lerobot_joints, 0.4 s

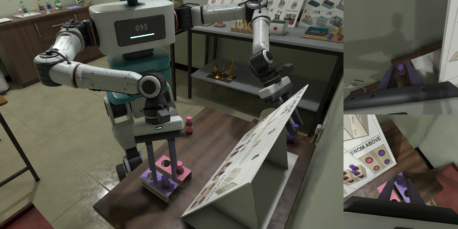R joints 89 21 -93 73 -111 78 -110, 641 -133 77, 37 -10 -93, -26 -96 0, 43. L joints 104 53 -124 96 -129 49 -101, 640 366 75, 64 17 -74, 26 -97 0, 42. Torso joints 280. Camera 1035 -267 582, -75 32 -58, 42 91 -5
{"right_j1.pos": 88.7, "right_j2.pos": 20.6, "right_j3.pos": -93.1, "right_j4.pos": 72.7, "right_j5.pos": -110.9, "right_j6.pos": 77.8, "right_j7.pos": -109.7, "right_grip.pos": 33, "left_j1.pos": 104.3, "left_j2.pos": 53.3, "left_j3.pos": -123.8, "left_j4.pos": 96.0, "left_j5.pos": -128.5, "left_j6.pos": 49.4, "left_j7.pos": -101.5, "left_grip.pos": 33, "t1.pos": 279.6}

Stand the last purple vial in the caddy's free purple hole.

{"right_j1.pos": 88.7, "right_j2.pos": 20.6, "right_j3.pos": -93.1, "right_j4.pos": 72.5, "right_j5.pos": -110.9, "right_j6.pos": 77.9, "right_j7.pos": -109.9, "right_grip.pos": 33, "left_j1.pos": 104.4, "left_j2.pos": 53.3, "left_j3.pos": -123.9, "left_j4.pos": 96.0, "left_j5.pos": -128.5, "left_j6.pos": 49.4, "left_j7.pos": -101.6, "left_grip.pos": 0, "t1.pos": 279.6}
